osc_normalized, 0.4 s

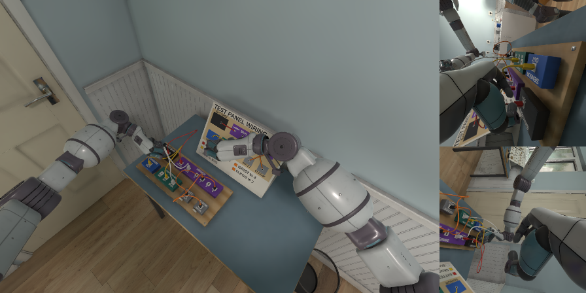R 678 -50 337, 65 53 -55, -57 81 11, 10, tips 24 37 134, 26 80 135, 9 54 92. L 781 232 77, 39 -64 -66, 77 62 -14, 5, tips 24 -40 134, 27 -76 135, 9 -54 93. Base. Camera 233 -125 910, 60 9 -80, 18 -98 3

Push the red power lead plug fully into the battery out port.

[0.000, 0.000, 0.000, 0.000, 0.000, 0.000, 0.83, 0.000, 0.000, 0.000, 0.000, 0.000, 0.000, 0.000, 0.000, 0.000, 0.018, -0.025, -0.002, 0.000, 0.000, 0.000, 0.92, 0.000, 0.000, 0.000, 0.000, 0.000, 0.000, 0.000, 0.000, 0.000, 0.000, 0.000, 0.000]
